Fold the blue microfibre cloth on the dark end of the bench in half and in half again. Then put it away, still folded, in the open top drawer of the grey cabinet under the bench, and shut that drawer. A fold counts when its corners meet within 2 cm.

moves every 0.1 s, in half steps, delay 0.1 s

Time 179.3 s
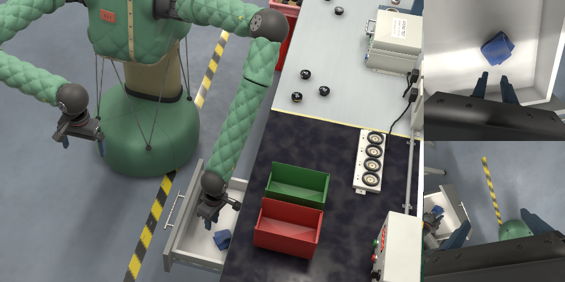C549 R411828526500600500404500527110e315789607 L508908512497600491447491415028e550759594

L500510496498460502500e498530484
L500510496498462502500e494526484
L502508498498464502500
L502506498498468502500e490520484
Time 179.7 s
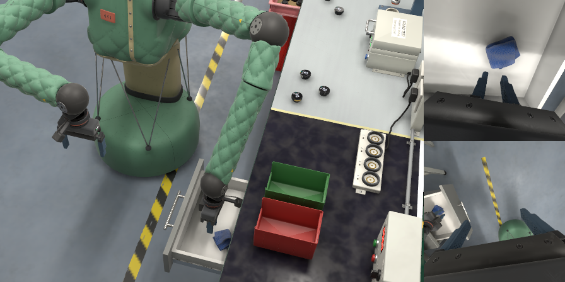C549 R411828526500600500404500527110e315789607 L509911511498599489473489404028e549761593

L500504498498474502500e504530488
L500502500498482502500
L500500500498490500500
hold
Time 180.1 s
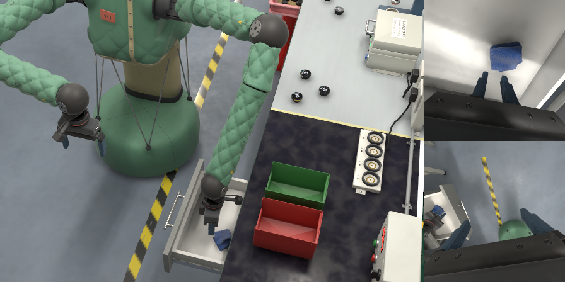C549 R411828526500600500404500527110e315789607 L509913510499599488487488402028e549762592

hold
L500496502500500500500
hold
hold
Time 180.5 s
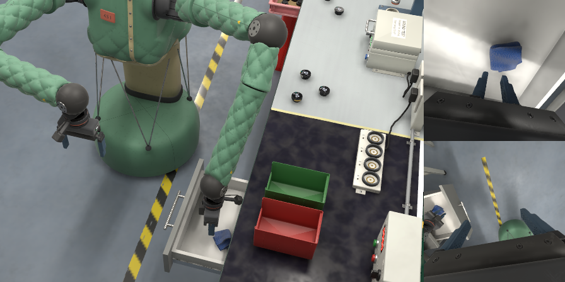C549 R411828526500600500404500527110e315789607 L509913510499599488488488402028e549762592

L498504502
L498514502
L500520502500498500500
L500518502
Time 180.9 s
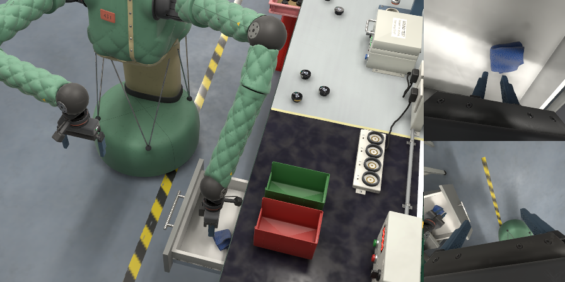C549 R411828526500600500404500527110e315789607 L509916510499599488488488401028e548764591

L498510502
hold
hold
hold
hold
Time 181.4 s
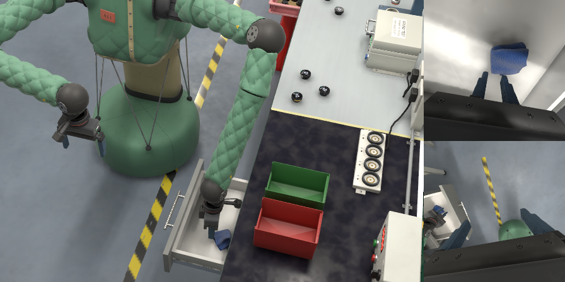C549 R411828526500600500404500527110e315789607 L509918510499599488489488401028e547765590

L498502502500502500500
L498506504
L498504502
L498500502
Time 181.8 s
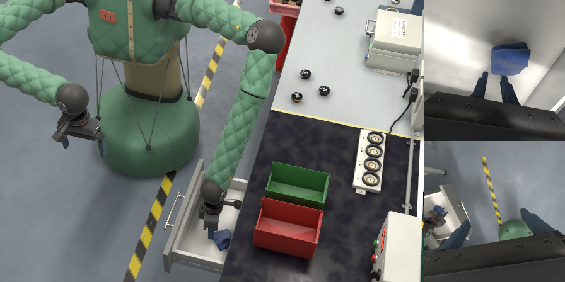C549 R411828526500600500404500527110e315789607 L509919510499599488488488401028e547766590

L500500502
L500500502
hold
hold
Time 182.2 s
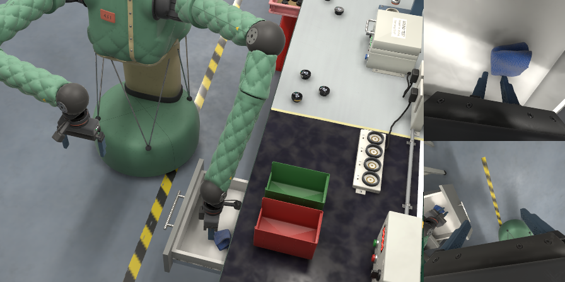C549 R411828526500600500404500527110e315789607 L509920510499599488488488401028e547766589

hold
hold
L500498502
L500500502
L498500502
L498500502
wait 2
L500500502500500502497
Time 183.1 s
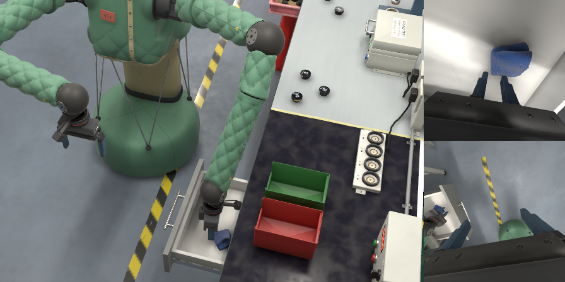C549 R411828526500600500404500527110e315789607 L509920510499599488488488401028e547766589

hold
L500498502500500500500
hold
L498498502500500500497
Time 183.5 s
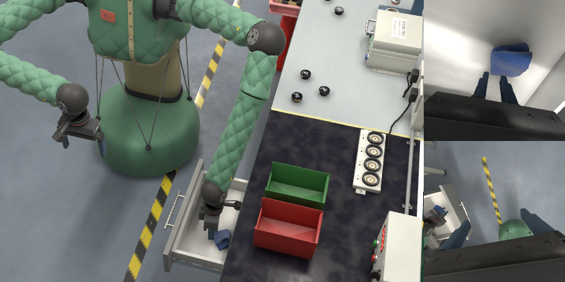C549 R411828526500600500404500527110e315789607 L509920510498599488488488401025e547767589

hold
L500498502500500500497
hold
L500498502500500500497
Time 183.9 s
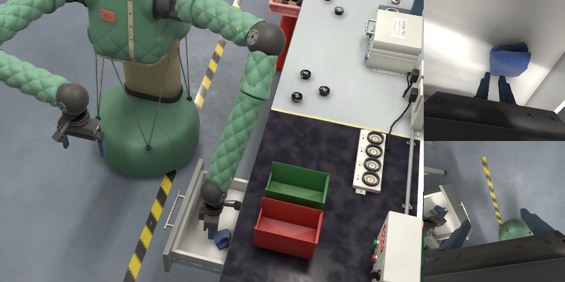C549 R411828526500600500404500527110e315789607 L509920510498599488487488402019e548767589

hold
L500500502
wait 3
L500498502500500500497
hold
L500500502
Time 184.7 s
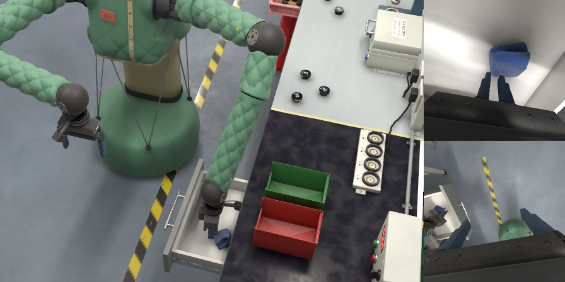C549 R411828526500600500404500527110e315789607 L509920510498599488487488402014e548767589

L500500504500500500497
hold
hold
hold
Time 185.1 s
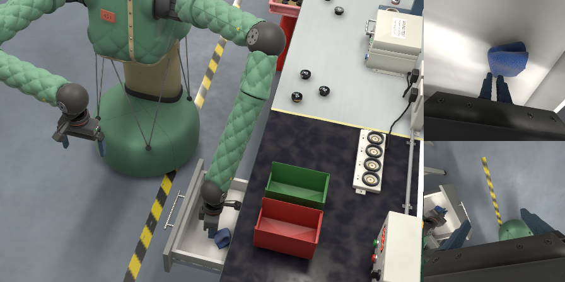C549 R411828526500600500404500527110e315789607 L509920510498599488487487402011e548767589

hold
L500492502
L500490502502498498500
L500488502
L498486502
hold
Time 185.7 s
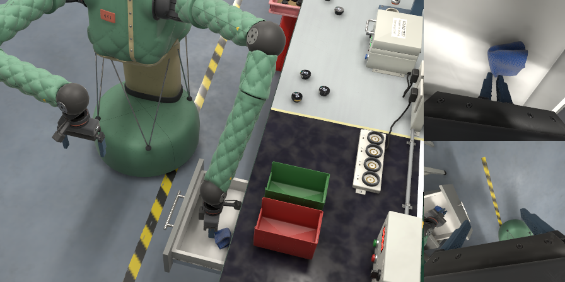C549 R411828526500600500404500527110e315789607 L509919510499599489488489401011e548766590

L500492502
L500494502
hold
hold
hold
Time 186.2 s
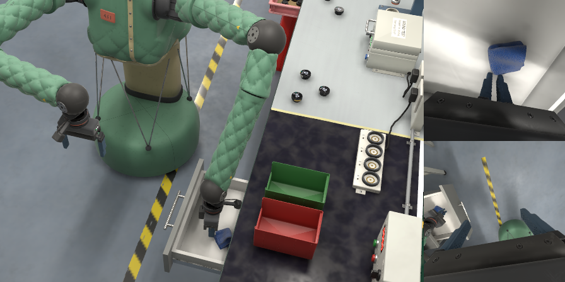C549 R411828526500600500404500527110e315789607 L509918510499599489488489401011e548766590

L498482502500500500505
L498470502498500500500
L500462502
L500464504
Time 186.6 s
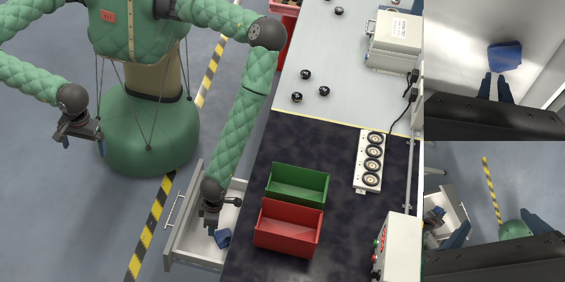C549 R411828526500600500404500527110e315789607 L509914510499599488488488401016e549763592

L500476502
hold
hold
hold
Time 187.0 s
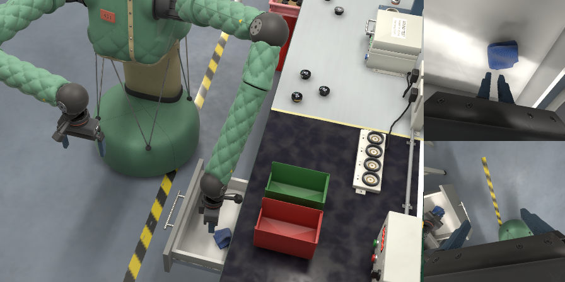C549 R411828526500600500404500527110e315789607 L509911510499599488488488401016e550761593

L498494502500504500510
L498494500500510498500
L500496500500518496500
L500498500500524494500
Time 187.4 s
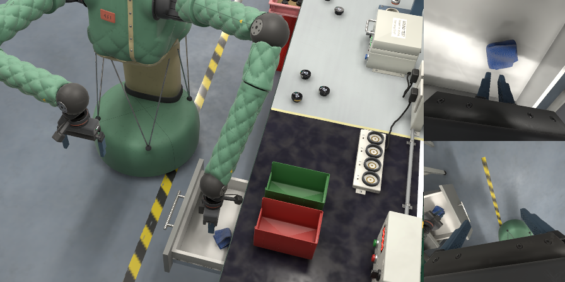C549 R411828526500600500404500527110e315789607 L509911510499599488481488403026e550762593

L502498498502530494500
L502496498502536492500
L502496498502540492500
L498494498502538492500
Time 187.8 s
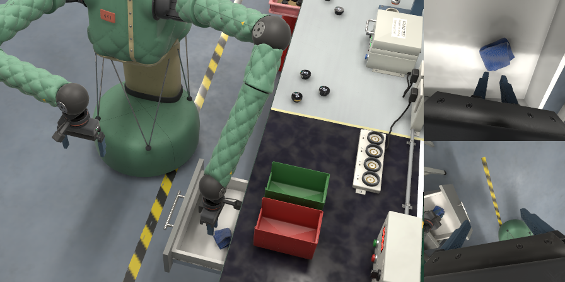C549 R411828526500600500404500527110e315789607 L509911509502599490457491410026e552765593

L500496498502536492500
L500496498502538492500
L502498500502538492500e492520486
L502498498500538492500
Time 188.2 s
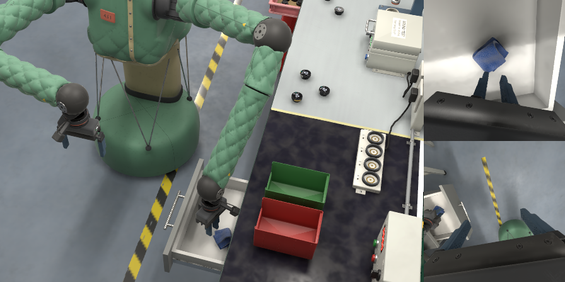C549 R411828526500600500404500527110e315789607 L510911509504599491433496426026e552766593

L500496498500538492500
L500496498502538492500
L500494498502538492500
L502496496502538492500
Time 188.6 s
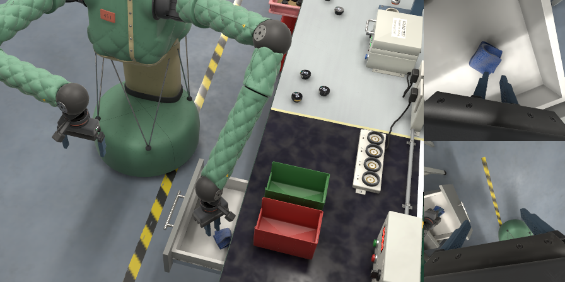C549 R411828526500600500404500527110e315789607 L510911508507599490415501447026e552767592

L502496498502538492500
L502496498502538492500
L500496498502538492500
L500496496502536492500
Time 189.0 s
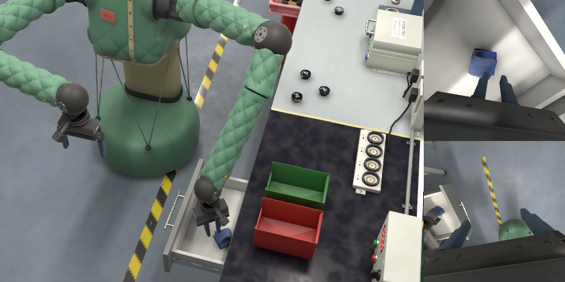C549 R411828526500600500404500527110e315789607 L510911507510599490404507473026e553769592

L500496496502538492500
L500496498500538492500
L500498498500538492500
L500496498502538492500
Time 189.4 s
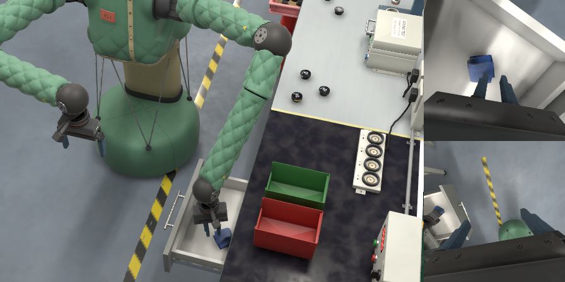C549 R411828526500600500404500527110e315789607 L510912506513598487401513500026e553769592

L502496498502538492500
L502496496502538492500
L500496496502538492500e484512486
L498494496502538492500
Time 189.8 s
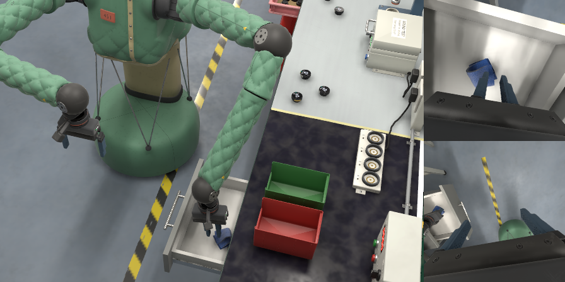C549 R411828526500600500404500527110e315789607 L511912505514598486406518528026e552770591

L498494496500538492500
L502496498502538492500
L502496498502538492500
L500496496502538492500
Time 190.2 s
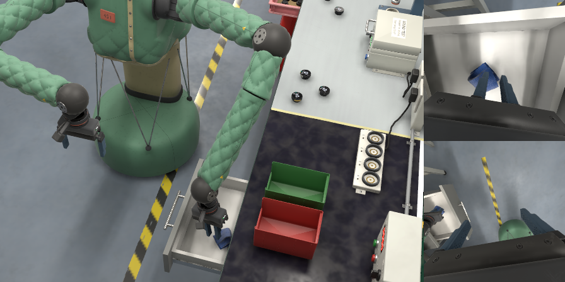C549 R411828526500600500404500527110e315789607 L511912504515597483419522554026e552770591

L500496496502536492500
L500496496500534494500
L500496498500528494500
L500496500500520496500
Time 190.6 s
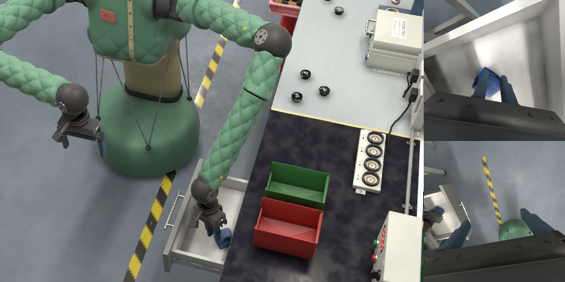C549 R411828526500600500404500527110e315789607 L511912503516597480435525572026e553770591

L498496500500512496500
L498496500500508498500
hold
hold
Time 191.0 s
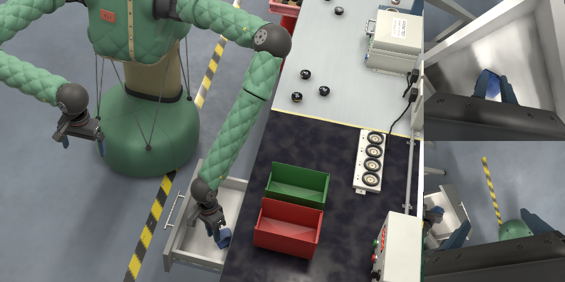C549 R411828526500600500404500527110e315789607 L511912502516597479441526576026e553770591

hold
L500502508
L498508514
L500512512
L500512508
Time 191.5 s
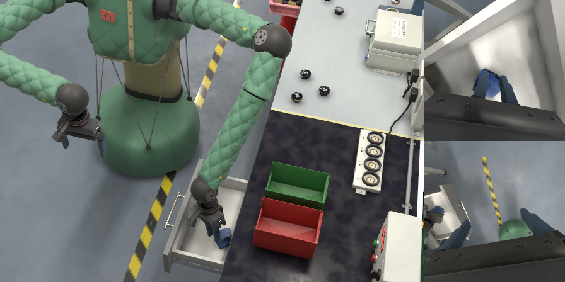C549 R411828526500600500404500527110e315789607 L511914504516597479440526576026e553771591

L502512504
L502512500
L502510498
L500508498
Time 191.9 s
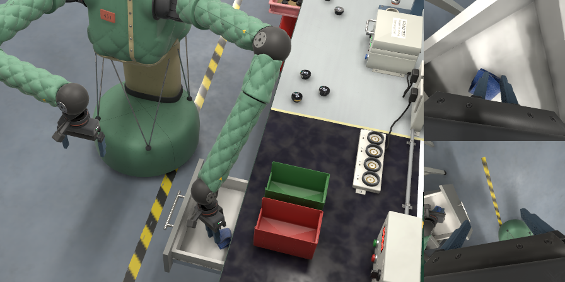C549 R411828526500600500404500527110e315789607 L511917504516597480440526576026e552773590

L500502500
hold
hold
L500498502
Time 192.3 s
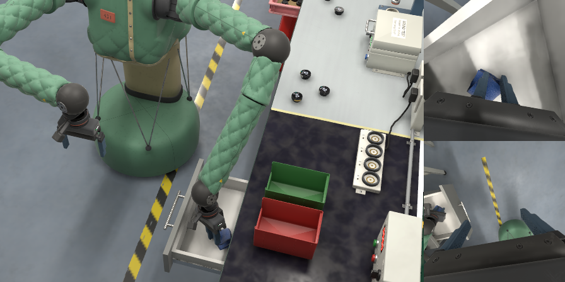C549 R411828526500600500404500527110e315789607 L511918504516597479440526576026e552773590

hold
L500498502
L500498502
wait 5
L500498502
hold
L500498500
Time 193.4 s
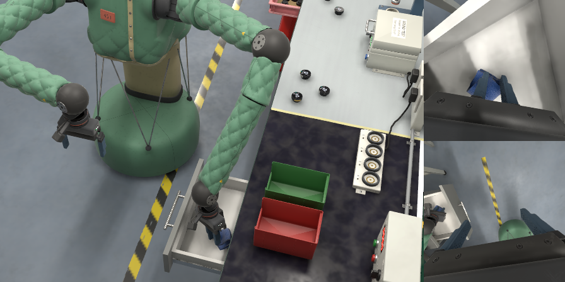C549 R411828526500600500404500527110e315789607 L512919504516597479440526576025e552774589

hold
hold
hold
L498498502500500500508
hold
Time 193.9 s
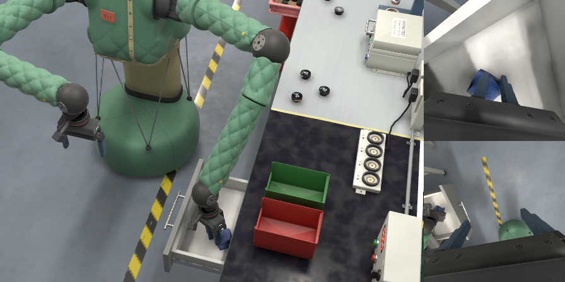C549 R411828526500600500404500527110e315789607 L512919503516597480440526576029e552774589

L500500502
L500498502
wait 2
L502496500
L504496498
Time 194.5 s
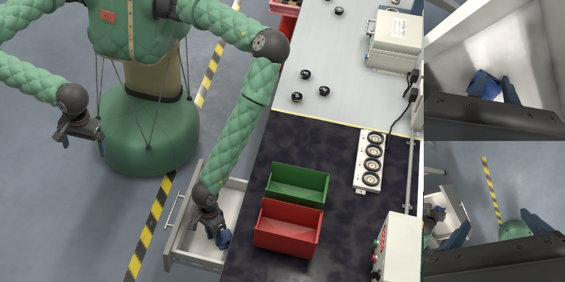C549 R411828526500600500404500527110e315789607 L512919503516597480440526576033e552774589

L504496496
L504494496
hold
hold
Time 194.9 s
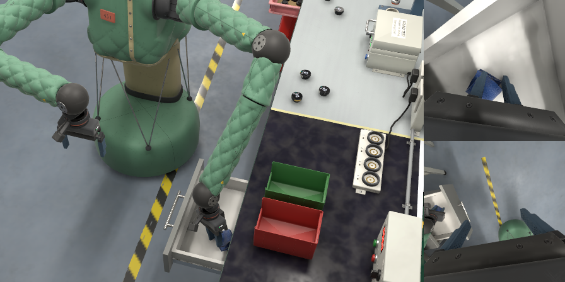C549 R411828526500600500404500527110e315789607 L513919502516597480440526576033e552774589

hold
L498488502500500500506
L498478502
L500472502
L500470502
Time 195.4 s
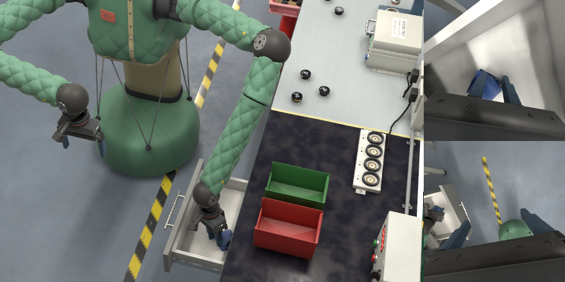C549 R411828526500600500404500527110e315789607 L512916502516597480440526576039e553773591

L500470502500500498500
L500474502
L498482502
hold
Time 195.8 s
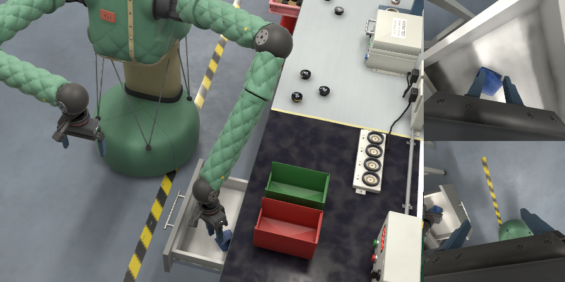C549 R411828526500600500404500527110e315789607 L513911502516597480441526576039e554770592

hold
hold
L500496502500494500506
L500496502500486500500
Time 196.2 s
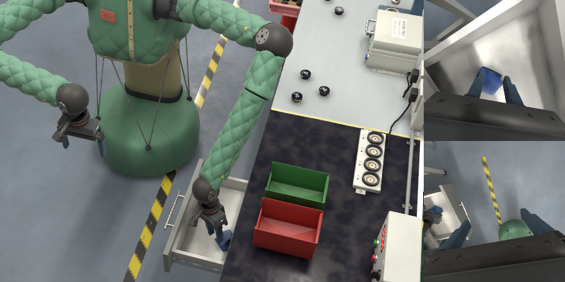C549 R411828526500600500404500527110e315789607 L512911502517597480439526575039e554770592

L498496504500476500500
L498496506500468500500
L498496506500464502500
L498498506500460502500
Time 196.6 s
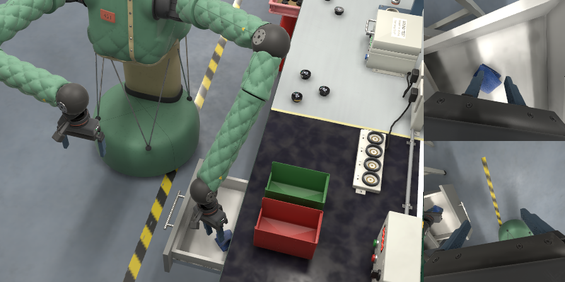C549 R411828526500600500404500527110e315789607 L512911503520597484425525561045e551770590

L500498506500460502500
L498498506500462500500
L498498504500464500500
L498498504500468500500
